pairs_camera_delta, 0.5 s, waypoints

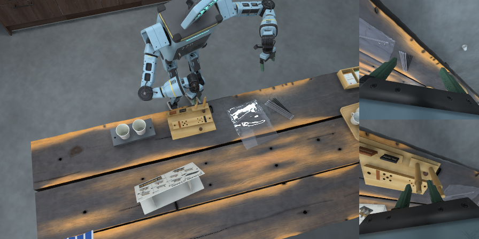R 120 -132 2053, 17 55 82, 70 -66 29, 40. L 615 -385 2073, 24 60 76, 71 -65 29, 110. Base. Camera 2741, 0 -40 -92

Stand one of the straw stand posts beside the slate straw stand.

R: position x=+0 y=+0 z=+0 rotation rx=+0.0 ry=+0.1 rz=+0.0 grip=-33 | base forward=+0 left=+0 turn_left=+0.0
